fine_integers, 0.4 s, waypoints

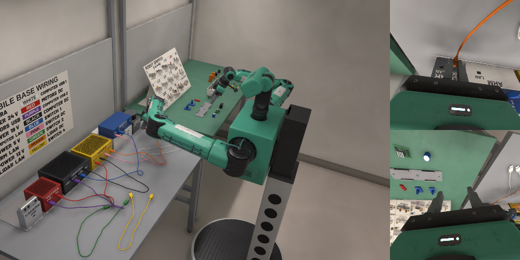R 436 -466 174, 39 13 -91, -32 95 0, 60. L 733 -107 64, 41 0 -91, 0 100 0, 10. Base. Camera -149 1436 1178, 28 -80 -53, -92 -39 9
43580,-46632,17376,-4462,26875,958,6030,73269,-10660,6363,-13,27143,-29,1027,0,0,0

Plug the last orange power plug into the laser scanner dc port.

43554,-46558,17379,-4398,26893,904,6030,74268,-10455,5563,-26,27083,30,33,4,-23,-3
